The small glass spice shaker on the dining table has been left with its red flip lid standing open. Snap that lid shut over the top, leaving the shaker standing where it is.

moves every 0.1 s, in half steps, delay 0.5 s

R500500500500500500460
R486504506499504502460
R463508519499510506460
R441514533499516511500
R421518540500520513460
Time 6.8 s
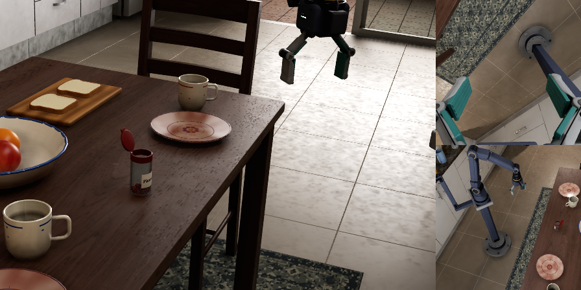C523 R547593546500600500589500545096e611499544

R409522546499522515460
R406524548499522515460
R406524548499522515460
R406526548498522517460
R406528548498522517460
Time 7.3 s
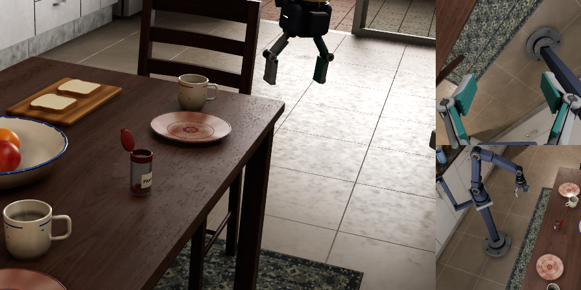C523 R537595551495600500593505536080e606500546

R406528548499522515461
R406532548499522515500
R406534548498522517500
R407536549498522517500
R408538547501522516500
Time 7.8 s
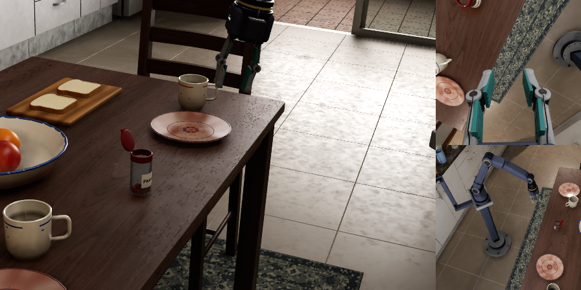C523 R511602565482598501597518516035e587509553

R411542547501522516500
R413546543499522515500
R418546541498522517500
R425546536498522517500
R442542531499520515500
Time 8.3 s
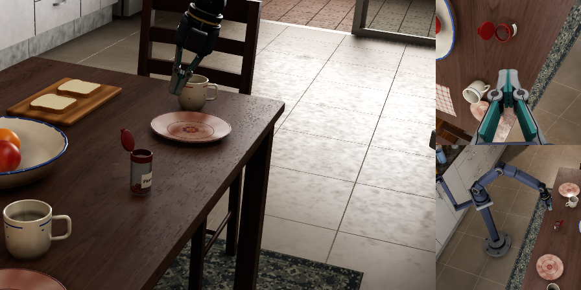C523 R486612579469595504595531495000e570524559

R458532521501516512500
R474520511500510509500
hold
R497500501
R498498499
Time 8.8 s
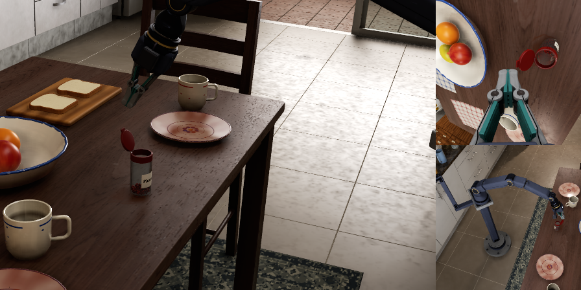C523 R464625591459591511587543475000e556546563

hold
R494510495
R486526488
R484536487
R489536495
